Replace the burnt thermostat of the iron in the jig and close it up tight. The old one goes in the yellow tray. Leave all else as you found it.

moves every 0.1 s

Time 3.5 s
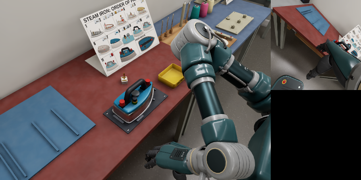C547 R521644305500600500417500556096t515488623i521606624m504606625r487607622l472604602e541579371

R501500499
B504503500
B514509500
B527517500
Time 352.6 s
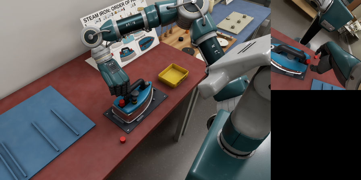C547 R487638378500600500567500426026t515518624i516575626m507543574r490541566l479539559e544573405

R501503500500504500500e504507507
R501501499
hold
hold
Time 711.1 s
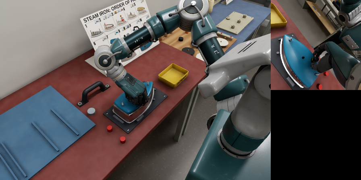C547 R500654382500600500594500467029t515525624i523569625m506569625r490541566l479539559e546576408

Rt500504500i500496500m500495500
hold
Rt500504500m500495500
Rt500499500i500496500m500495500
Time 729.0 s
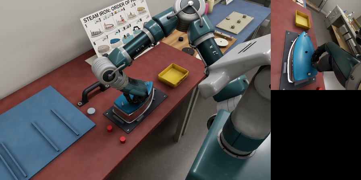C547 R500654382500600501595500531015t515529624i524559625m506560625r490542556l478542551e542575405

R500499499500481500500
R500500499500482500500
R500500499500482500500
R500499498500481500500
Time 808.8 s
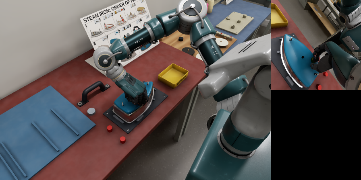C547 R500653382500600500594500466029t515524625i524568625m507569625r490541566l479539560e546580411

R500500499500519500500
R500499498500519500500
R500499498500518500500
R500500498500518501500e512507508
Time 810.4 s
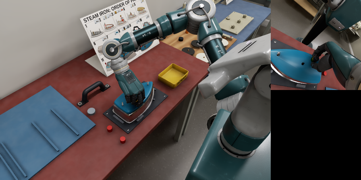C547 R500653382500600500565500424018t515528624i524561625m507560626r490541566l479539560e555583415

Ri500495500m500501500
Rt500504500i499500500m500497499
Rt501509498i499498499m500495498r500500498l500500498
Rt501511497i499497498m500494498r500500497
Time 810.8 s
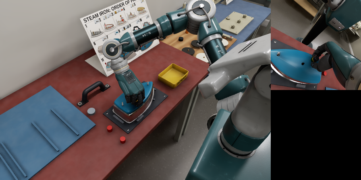C547 R500653382500600500565500424016t515529624i524561625m506560625r490541564l479539559e555583415

Rt501508498m500496499l501500497
Rt500508498i499495499m500495499r500500497
Rr500500497l501501497
R500500498500499500500
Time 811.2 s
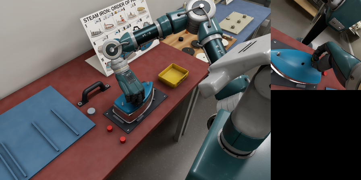C547 R500653382500600500565500424015t515530624i523561626m507559626r490541561l479540555e555583415

R500500498501492500500r500501497l500500498
R500500499501485500500l500500498
R500500499500482500500
R500500499500482500500r500501498l500501498
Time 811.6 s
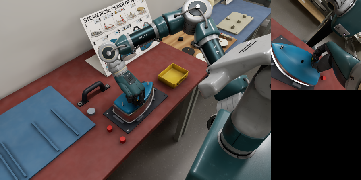C547 R500653382500600500580500440015t515530624i523561626m507559626r490541558l479540553e552583414

R501499499500482500500
R501499499500481500500t500510497i500495498m499495497r500501498
R500500499500481500500t500508498m499495498l500501499
R500500499501482500500
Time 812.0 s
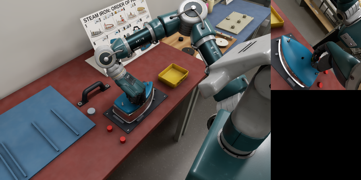C547 R500653382500600500594500465015t515530624i524560625m506559625r490542556l478541552e548583413

R501500499501482500500i499496499
R501500499501482500500
R500500499500482500500
R500500499500481500500
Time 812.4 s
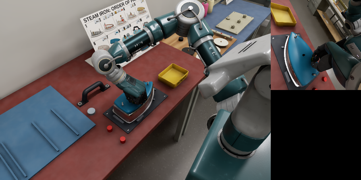C547 R500653382500600500600500492015t515530624i524561625m506559625r490542556l478542551e545582412

R500500499500481500500e494496495
R500500499501482500500
R500500499501482500500
R500500500500482500500
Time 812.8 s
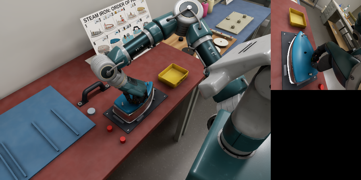C547 R500653382500600500598500520015t515530624i524561625m506559626r490542556l478542551e542581410

R500500500500482500500
R500499499500482500500t501510497i499495498e499492495
R500499499501482500500t501511497m500495498e499486491
R500500499501481500500t501512497i499494499m500494498
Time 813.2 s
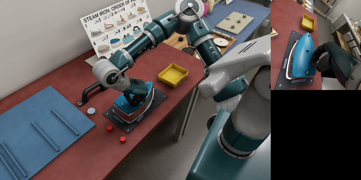C547 R500653382500600500589500546015t514530624i524560625m506559626r490542556l478542551e542578408

R500500499500481500500t501508498i499496499m500496498
R500500499500482500500
R500500499500482500500e503496500
R501500499500482500500
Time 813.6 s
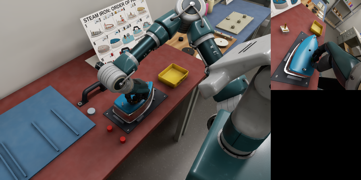C547 R500653382500600500573500569015t515529624i523560625m506559625r490542556l478542551e543577407

R500500499500482500500
R500500499500482500500
R500499499500482500500
R500499499500482501500
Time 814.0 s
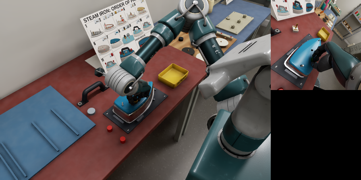C547 R500653382500600500551500586015t515529624i523560625m506559625r490542556l478542551e545576408

R500499499501481501500
R500499499501483500500
R500499499500490500500
hold
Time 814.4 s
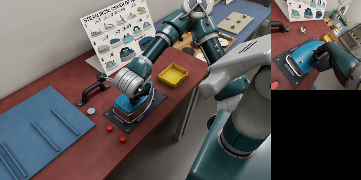C547 R500653382500600500533500594015t515529624i523560625m506559625r490542556l478542551e548576410

hold
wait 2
R500498499
hold
R500497498
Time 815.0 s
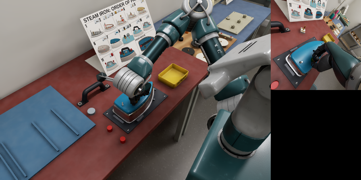C547 R500653382499600500533500594015t515529624i523560625m506559625r490542556l478542551e548576410

R500497498
R500497499
R500497499
hold
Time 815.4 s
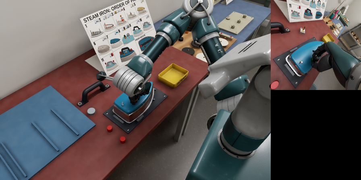C547 R500652382499600500533500594015t515529624i523560625m506559625r490542556l478542551e548576409

hold
hold
R500494498e503492496
R500488498500499500500e505485492
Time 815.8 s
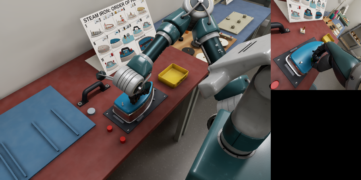C547 R500651382499600500533501594015t515529624i523560625m506559625r490542556l478542551e549574409

R498482497500498500500e507481490
R495479496500496500500
R488484494501490500500
R481492492501484500500
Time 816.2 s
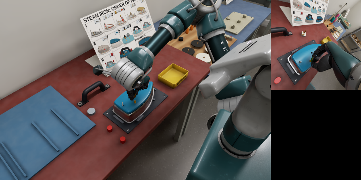C547 R497643381499600500526500597015t515529624i523560625m506559625r490542556l478542551e550568405

R478498491500482500500
R478500491500482500500
R479501491500482500500
R479501491500482500500e493501497
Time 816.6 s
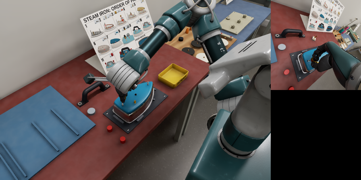C547 R487643378500600500499500600015t515529624i523560625m506559625r490542556l478542551e546569404

R479500492500482500500
R479500492501482501500
R479501491500482501500t500510498i500495499m500496499
R479502491500482500500t500512497i500494498
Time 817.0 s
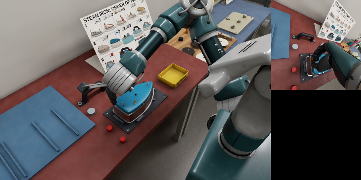C547 R478644375500600500472500596015t515530624i524561625m506559625r490542556l478542551e543570403

R479503491500482500500m500495498e494511504
R480504492500482501500t500510497i499495498
R482508494500482501500t501511497i499495498
R484513496500483501500i499494498m500494498
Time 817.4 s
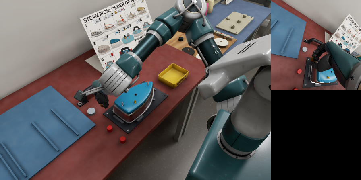C547 R469646372500600500447500585015t514530624i524560625m506559626r490542556l478542551e541575405

R487521499500484500500
R490529501500485500500
R494534502500488501500
R498535501500493501500
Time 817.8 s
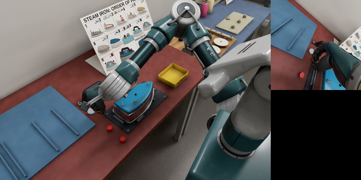C547 R464658373500600500430500571015t514530624i524560625m506559626r490542556l478542551e539582409

R501531500500497501500
R502526499t502510498i498495499m500495498
R501518498t502508498i499496499m500496498
R500512498500500500500
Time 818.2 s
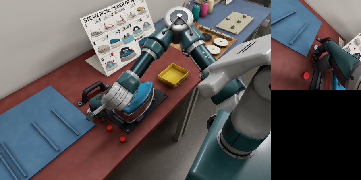C547 R465669373500600500428500569015t515530624i524560625m507559626r490542556l478542551e537589410

R500506499
hold
hold
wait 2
R500501499
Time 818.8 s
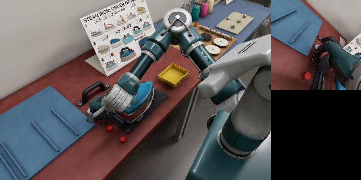C547 R465671373500600500428500569015t515530624i524560625m507559626r490542556l478542551e536590410

hold
R500502498
R501502498
R501502499
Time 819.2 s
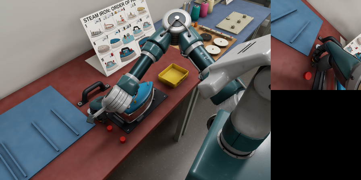C547 R465672373500600500428500569015t515530624i524560625m507559626r490542556l478542551e536590410

R500502499
R500502499
R500502499
R500502498
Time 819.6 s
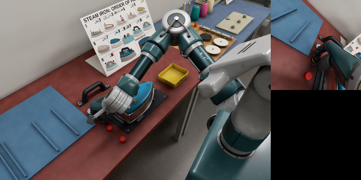C547 R464673373499600500428500569015t515529624i524560625m507559625r490542556l478542551e536591411

R500499499
Rt501510497i499495498
hold
hold
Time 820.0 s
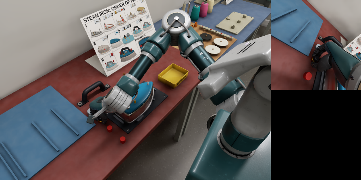C547 R464673373500600500428500569015t515530624i524560625m507559626r490542556l478542551e536591411

Rt501509498m499495498
hold
R500500498t500507499i499496499m500497499
Rt500503500i500499500m500499500
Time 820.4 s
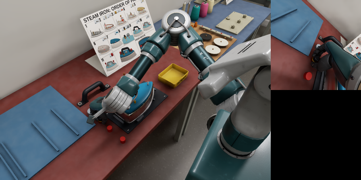C547 R464673373500600500428500569015t515529624i524561625m506559626r490542556l478542551e535591410

Rt500500499i500501500m501501500
Rt500499500i500501500m500502500
Rt500498500i500502500m500502500
Rt500498500i500503500m500503500
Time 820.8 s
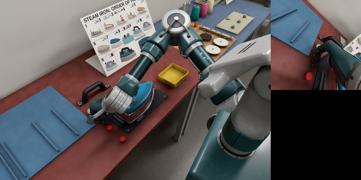C547 R464673373500600500428500569019t515528624i524563625m506561626r490542556l478542551e535591410

Rt500494500i500506500m500508500r500499501l500499501
Rt500490500i500509500m500512500r500497503l500500503
Rt500493500m500509500r500498506l501498505
Rt500496500i499504500l500499503
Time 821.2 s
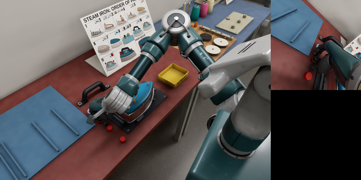C547 R464673373500600500428500569037t515519624i524572625m506572625r490540561l478540555e535591410

Rt500501500r500500503l501498503
Rt500502500r500500502l501499503
Rr500500502
Rr500500502l500500502
R500499499t500501500r500500502
Rt500501500r500500502
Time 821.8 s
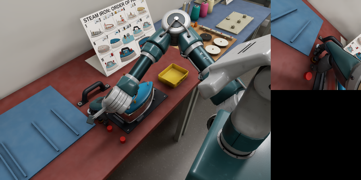C547 R464673373500600500428500569036t515521624i523572625m507572625r490540565l479539559e535591410

hold
R501499499
hold
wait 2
R500494499
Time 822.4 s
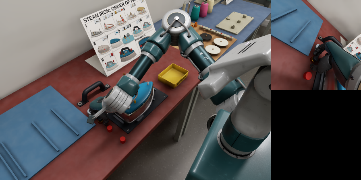C547 R465673373500600500428500569036t515521624i523572625m507572625r490540566l479539559e536591411

R500487498
R501479498500499500500
R501473499
R501466500
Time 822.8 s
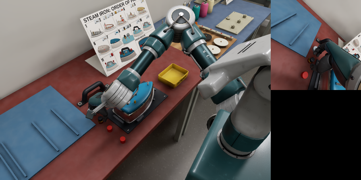C547 R465665373500600500427500568036t515521624i523572625m507572625r490540566l479539559e539587410

R501461499500499500500
R503459500
R507461503500499499500
R517468509e528487505
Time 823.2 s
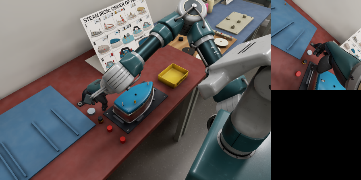C547 R466648373500600500426500567036t515521624i523572625m507572625r490540566l479539559e546580410

R527477514500499500500
R533486518
R535493519
R535497519
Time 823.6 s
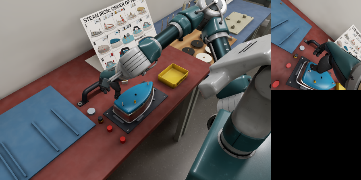C547 R479641381499600500426500567036t515521624i523572625m507572625r490540566l479539559e563579416

R535497518
R536497517e546513507
R535499516
R528505513
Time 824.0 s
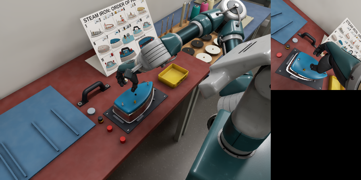C547 R495640389499600500425500567036t515521624i523572625m507572625r490540566l479539559e583585419

R520511509
R510514504
R503512500
R500507498
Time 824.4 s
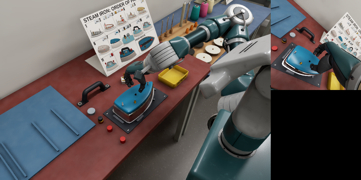C547 R500645392500600500425500567036t515521624i523572625m507572625r490540566l479539559e589591421

hold
R500500499
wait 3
Rt500498500i500503500
Rt499485501i500518499m500510500r500500504l500500502
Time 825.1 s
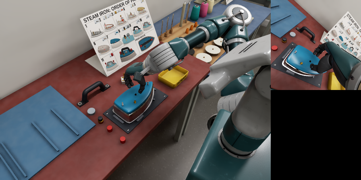C547 R500646392500600500426500567037t515521624i524573625m507572625r490540566l479539559e589591421

Rt499465497i499535494m499527497r498510529l501500515
Rt500453487i498543487m498543490r496545547l497521540
Rt500460483i497536485m498544484r495575536l492563538
Rt499477486i498523487r499573509l489582506
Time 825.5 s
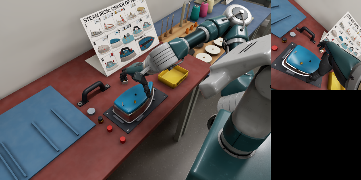C547 R500646392500600500426500567096t515473615i522619614m505616617r486583615l475563603e589591421

Rt500491492m499514491r502542493l493561482
Rt501497496i500504497r502518492l499526481
Rr501510494
R500500498t500506505i500494505m500494505r500497504l503495506
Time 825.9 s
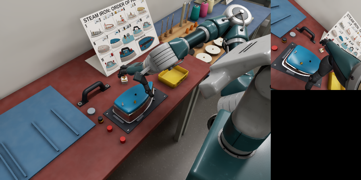C547 R500646392500600500426500567096t515464606i521630607m504630608r488628606l469624584e589591421

R500502499t500512509i500488509m500489510r500490509l502491509
R499504499t500511509i500488510m500489510r500488509l502490510
R499506499t500508506i500489508m500489508r500488508l501490509
R499508499t500505503i500490506m500494503r500495503l500496503
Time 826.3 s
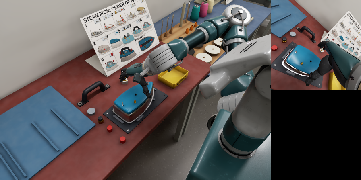C547 R500648393500600500426500567096t515476616i521617618m504617619r488616616l472613596e588592421

R500510498t500504502i500494504m500494503r500495503l500496503
R500510498t500504502i500497502m500496503
R499509498t500504502i501500500m500499501
R499507499t500499499i500497501m500498501l500499501
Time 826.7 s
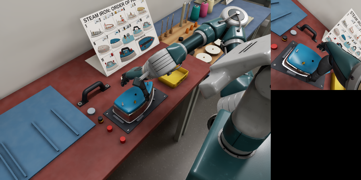C547 R499652392500600500426500567096t515482620i521610622m504612623r488611619l472609599e587593422

R500504499501500500500t500495498i500499501
R501502499t500500501i500501500m500501500
Rt500506502i500499500m500499500
Rt500504502i500500499m500500501
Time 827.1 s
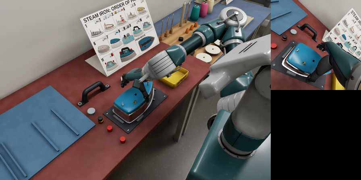C547 R499653393500600500426500567096t515482620i521610622m504611623r488611619l472608600e587594422

Rt500502501m500499501
Ri500501500
hold
hold
R500500499
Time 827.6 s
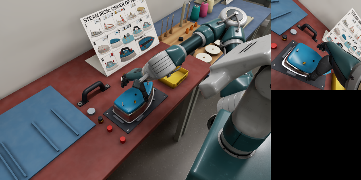C547 R499653393500600500426500567096t515484621i521610622m504610624r488611619l472608600e587594422

R500501499
R500503499
R500504498
R501504498
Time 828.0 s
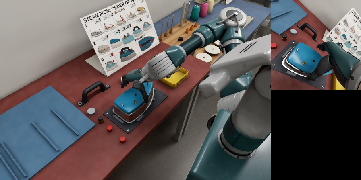C547 R499655393500600500426500567096t515484621i521610622m504610624r488611619l472608600e586594422

R501504499e502500500
R500505499
R500504499499500500500
R500504499
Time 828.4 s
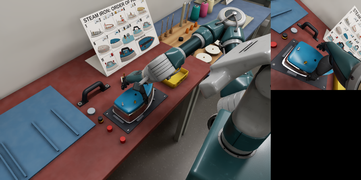C547 R499657393500600500426500567096t515484621i521610622m504610624r488611619l472608600e586594422

R501503499
R501503498
hold
hold
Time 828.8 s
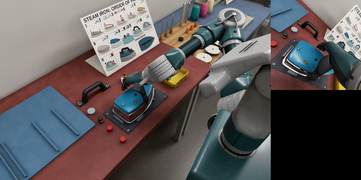C547 R500658393500600499426501567096t515484621i521610622m504610624r488611619l472608600e586595423

hold
Rt500505503i500494503m500494502r500496502l500493504
hold
Rt500505502m500495501r500496502l500496503
Rt500504501i500496501m500495500r500496501
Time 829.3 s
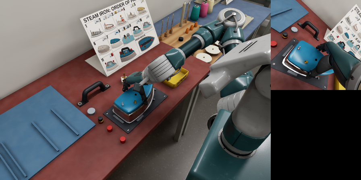C547 R500658393500600499426501567096t515489623i521604625m504605625r488607621l472602603e586595423

Rt500503501i500495501m500495500r500494500l500501500
Rt500498499i500494500m500495500
Ri500499500m500495500r500495500l500499501
Ri500501500m500495500r500494500l501496502
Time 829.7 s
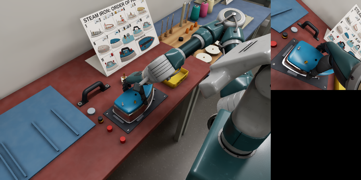C547 R500658393500600499426501567096t515487623i521600625m504599625r488600621l472602603e586595422

Rt500505502i500499501m500499500r500493500l501496502
Rt500511503i500493501m500498500l500493503
Rt500511503
Rm500497501
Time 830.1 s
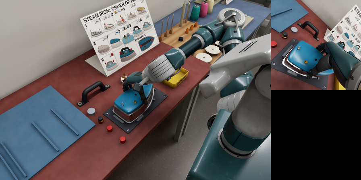C547 R500658393500600499426501567094t515490623i521599625m504598625r488595621l472595607e586595422

Rt500511503i500494501
Rt500511503i500493501m500496500r500497501
Rt500511503
Rt500513503i500492502m500496500
hold
